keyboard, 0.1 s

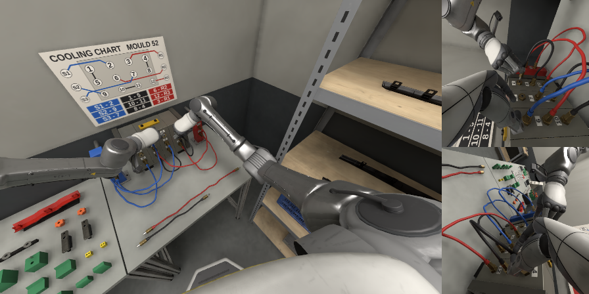R -205 524 573, -34 87 37, -78 -3 -63, 0, tips 18 39 122, 19 60 124, 7 49 67, -11 47 60. L -323 490 510, -37 67 64, -75 20 -63, 10, tips 17 -32 122, 18 -70 124, 7 -47 80, -11 -44 71. Base. Camera 712, 0 73 69, 100 0 0

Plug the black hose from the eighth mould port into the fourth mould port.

R> a1 w1 k1 e1 l1 L> x1
